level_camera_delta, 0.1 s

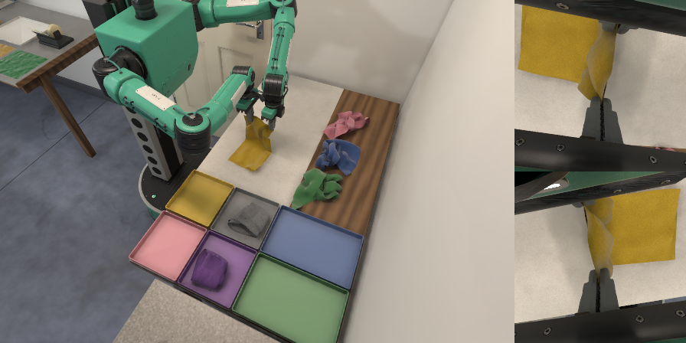R -26 878 970, 13 99 -2, -46 4 -88, 2. L 62 880 926, 1 100 4, 47 -4 88, 2. Base. Camera 1013, 0 79 61, 100 0 0

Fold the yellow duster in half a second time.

R509499512498505503498 L512499509497505500503 B500500500
